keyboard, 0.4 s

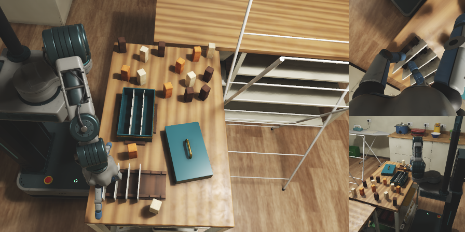R -153 953 267, 0 100 1, 100 0 -2, 15, tips 0 -17 158, 124 0 138, 0 17 158, -125 0 138. Base. Camera 1011, 9 87 49, 100 -10 0

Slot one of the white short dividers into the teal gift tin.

> f3 w1 x1
